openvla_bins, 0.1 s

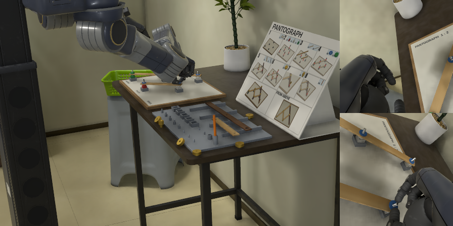R 38 -107 2092, 6 94 33, 51 -31 80, 4, tips 18 33 107, 18 59 108, 7 44 64, -10 41 58, -22 41 52. L -131 -259 2278, 6 94 32, -82 23 -53, 16, tips 17 -25 107, 17 -68 108, 7 -43 74, -10 -40 66, -21 -39 59. Base. Camera 629, -6 -94 -33

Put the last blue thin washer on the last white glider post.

128 128 128 128 128 128 0 128 126 129 127 130 129 128 128 128 129 128 128 128 128 128 128 128 128 128 128 128 42 128 128 128 128 128 128 128 128 128 128 128 128 128 128 128 128 128 128
